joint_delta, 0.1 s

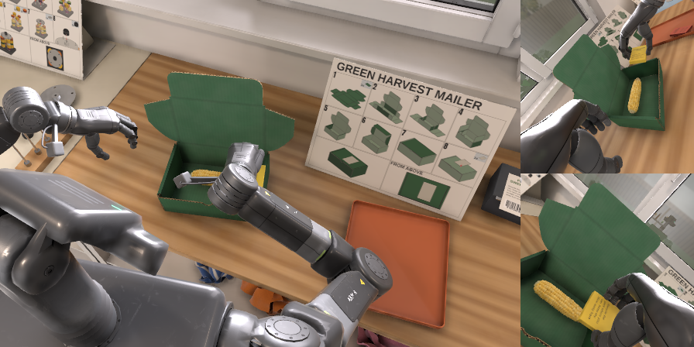R joints 47 23 -54 127 10 -99 56, 454 -49 920, 24 4 -97, 97 10 24, 49, tips 16 13 125, 21 77 125, 4 77 125, -13 76 121, -28 90 109. L joints 50 66 -40 117 85 -64 -8, 443 239 951, 6 -6 -100, -65 75 -9, 50, tips 15 -14 124, 21 -80 126, 4 -79 125, -13 -80 121, -28 -82 110. Torso joints 268. Base. Camera -73 -234 1728, 55 14 -83, 21 -98 -3

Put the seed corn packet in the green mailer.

R511410440428422483533485t500521497i500489498m500494499r500496500l500500500 L500500501500501500500501t500500500m500500500l500500500 B500500500
